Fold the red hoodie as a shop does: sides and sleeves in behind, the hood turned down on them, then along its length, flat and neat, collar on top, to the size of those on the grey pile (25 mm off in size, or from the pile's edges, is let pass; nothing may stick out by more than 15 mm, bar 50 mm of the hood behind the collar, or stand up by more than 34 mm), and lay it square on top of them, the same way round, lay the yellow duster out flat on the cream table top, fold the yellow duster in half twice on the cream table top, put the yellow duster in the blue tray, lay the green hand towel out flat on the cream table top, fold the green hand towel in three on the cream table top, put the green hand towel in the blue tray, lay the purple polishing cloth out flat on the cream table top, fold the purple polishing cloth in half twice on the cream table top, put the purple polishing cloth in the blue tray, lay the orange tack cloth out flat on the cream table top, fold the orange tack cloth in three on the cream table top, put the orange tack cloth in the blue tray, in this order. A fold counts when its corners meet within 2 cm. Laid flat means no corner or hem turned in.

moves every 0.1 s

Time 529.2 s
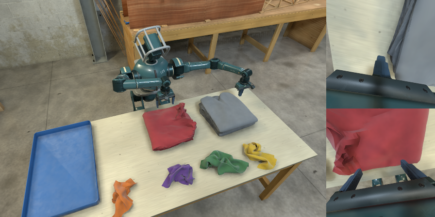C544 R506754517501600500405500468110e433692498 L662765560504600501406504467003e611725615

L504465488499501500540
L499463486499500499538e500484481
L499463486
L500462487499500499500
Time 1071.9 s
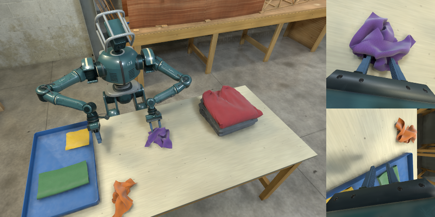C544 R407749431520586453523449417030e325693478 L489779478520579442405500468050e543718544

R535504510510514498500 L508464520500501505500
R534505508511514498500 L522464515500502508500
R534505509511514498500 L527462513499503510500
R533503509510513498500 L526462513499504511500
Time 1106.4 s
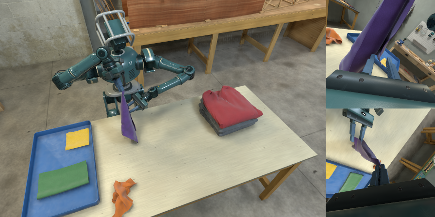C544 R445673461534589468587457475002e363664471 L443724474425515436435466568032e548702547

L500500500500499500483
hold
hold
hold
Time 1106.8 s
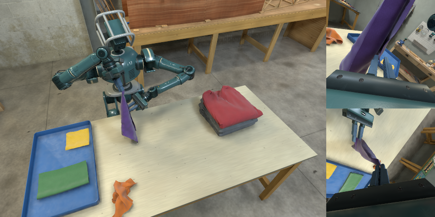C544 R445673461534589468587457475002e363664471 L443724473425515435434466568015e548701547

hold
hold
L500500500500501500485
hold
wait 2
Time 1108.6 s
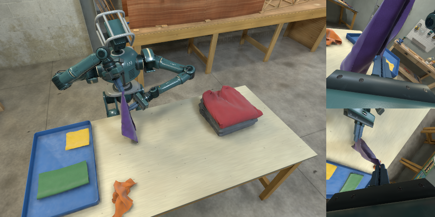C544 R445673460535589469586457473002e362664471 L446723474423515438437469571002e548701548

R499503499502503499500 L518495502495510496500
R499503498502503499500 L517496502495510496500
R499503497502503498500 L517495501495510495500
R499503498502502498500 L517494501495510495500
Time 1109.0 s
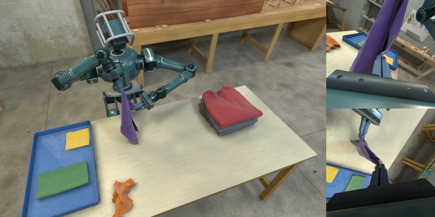C544 R445674460535589470584456468002e362665471 L453721475415517450447479582002e551703556

R499503498502502499500 L517495502495510496500e503499509
R499503498502503499500 L518496502495509496500
R499502498502503499500 L517495501495509496500
R499502498502502499500 L517495501495510495500
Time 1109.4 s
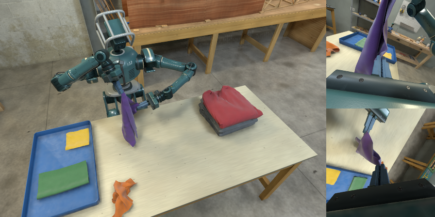C544 R444676459535589472582456464002e361666470 L461719476410519461459489590002e552702559

R500503498502502498500 L518495501495510495500
R500503498502503498500 L518495501495510496500
R499502498502503499500 L516496502496510496500
R499502498502502499500 L515496502496509495500
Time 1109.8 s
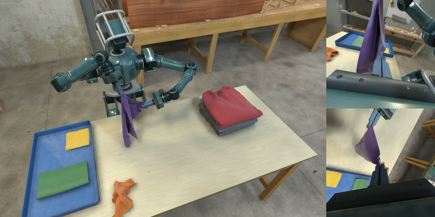C544 R444677458536589473579455459002e360667470 L469717476406523474472498596002e552701559

R501503497502502498500 L513494503499504493500
R503502497503501498500 L511491505502499491500
R503502497503501498500 L510489505503496490500
R504502497502501498500 L509488505503496490500
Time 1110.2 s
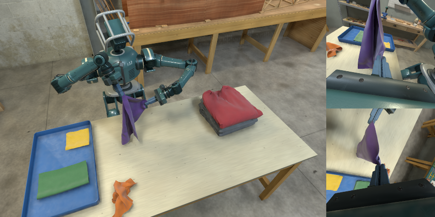C544 R445678457538589476577455456002e360669469 L474712478411537473470499596002e553696562

R504502496502501498500 L509488505503497490500
R505502497503500498500 L509488506504497490500
R505501497503500498500 L510488505503496490500
R504501497503501498500 L510488505503496490500
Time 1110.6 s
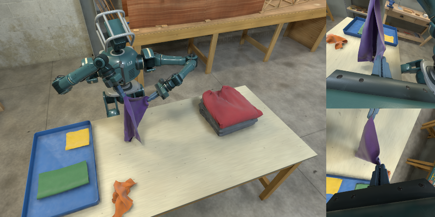C544 R447679455541589480576454453002e361670469 L478707481419551470465499594002e553689565

R504501497502501498500 L510488505504497490500
R504502497502501498500 L511488505503497490500
R505502496503501498500 L511488505503496490500
R505502497503500498500 L509488505503496490500
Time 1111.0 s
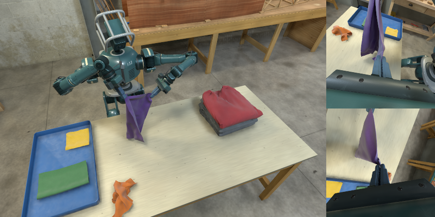C544 R449679454543589482574454450002e362671468 L482702483428563470460499592002e553683566

R505502497 L506489505503494491500
R505501498 L504491504503492493500
R506501498500499500500 L503491504503491494500
R506501497501499500500 L503491504503491494500e498486504
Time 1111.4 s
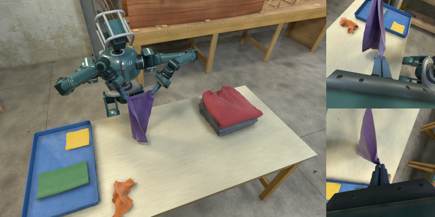C544 R451680453544588484574454451002e364672468 L484698485440572466450500587002e552678568

R507502497501499500500 L502491504503491494500
R507501498 L502491504503491494500
R507501499500499500500 L502492505503491493500
R507501499 L502491505502491493500
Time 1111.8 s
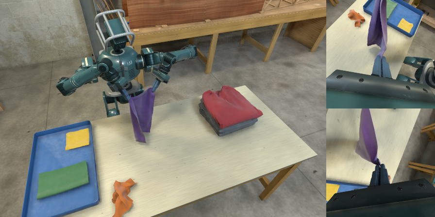C544 R455681452544589485575455451002e367671468 L486693487454580461437502578002e551673568

R506501499501499500500 L502491505502491494500
R506501499 L502491504503491494500
R506502498500499500500 L502491504503491494500
R506502497500499500500 L503491505503491494500
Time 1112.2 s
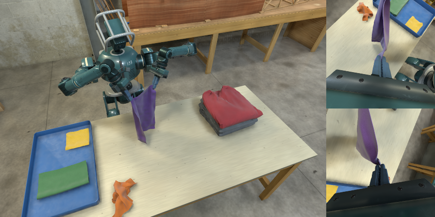C544 R458681451544589487576455452002e369671468 L486689489468585459427505569002e549667568

R507502498501499500500 L503491506503491494500
R507501498501499500500 L503490506503491493500
R506501498500499500500 L503491505503491493500
R506502498500499500500 L503491505503491494500
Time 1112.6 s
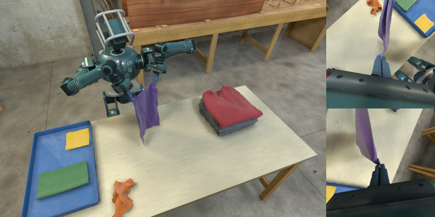C544 R461682450544589488576456453002e372672468 L488685492482590460419510558002e546661567

R507502498501499500500 L503491506503491494500e491484500
R506501498501499500500 L503491505502492494500
R503500499500499500500 L502494503501495496500
hold
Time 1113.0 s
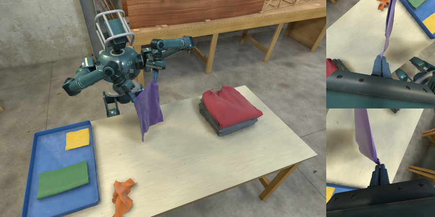C544 R463682450544589490577456454002e375672468 L489682494492592461415514551002e543656566

hold
hold
R500500500
hold
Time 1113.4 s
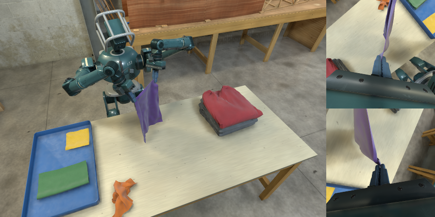C544 R463682450544589490577456454002e375672468 L489682494492592461415514551002e543656566

hold
hold
hold
hold
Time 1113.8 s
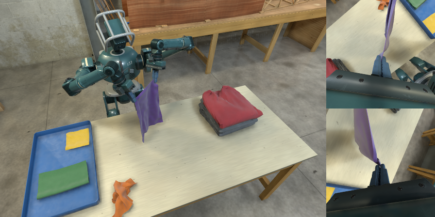C544 R463682450544589490577456454002e375672468 L489682494492592461415514551002e543656566

hold
hold
hold
hold
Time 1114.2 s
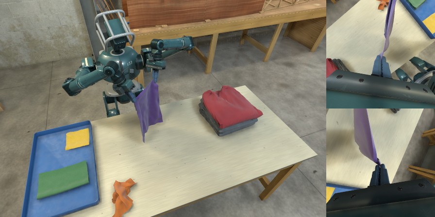C544 R463682450544589490577456454002e375672468 L489682494492592461415514551002e543656566

hold
hold
hold
hold
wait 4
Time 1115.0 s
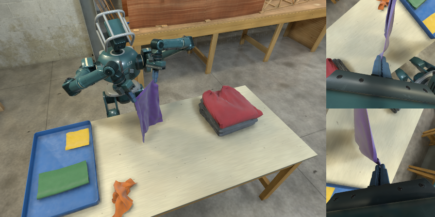C544 R463682450544589490577456454002e375672468 L489682494492592461415514551002e543656566

R512500502498496498500 L504500505502495503500
R523499504496493496500 L509500510503491505500
R528498506496492495500 L511499512504490506500
R528497506496492495500 L511499512504490506500
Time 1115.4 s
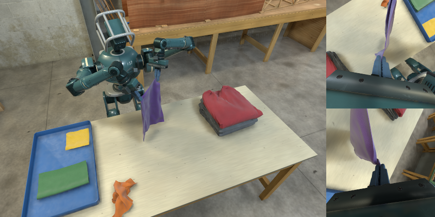C544 R472682452550586490579450464002e380672468 L493682498490593464408505540002e545658569

R527498506495492495500 L510499512504490506500
R528499507495491494500 L510499513504490506500
R528500506496491495500 L510499512504490506500
R527500506496492495500 L510499511504490506500
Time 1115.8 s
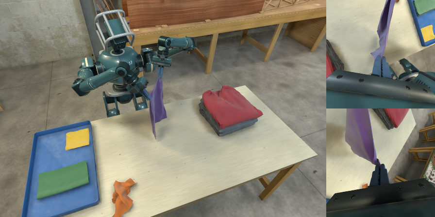C544 R485681455558581492579442478002e387673469 L497682503486594468403495525002e547661574

R527499506495492495500 L511499512504490506500
R527498506495492495500 L510499512504490506500
R527498506496492495500 L510499512503490506500
R527499507496492494500 L510500511503490506500
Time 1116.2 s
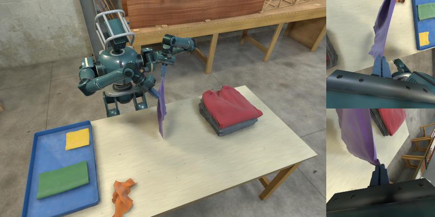C544 R497681458565576495576435492002e395674472 L502681509482594470402484510002e549665579

R527500508496493494500 L510500510503491506500
R527500509497494494500 L511501509502492505500
R528501509498495494500 L511501508501492505500
R528502509498495494500 L511501508501492505500
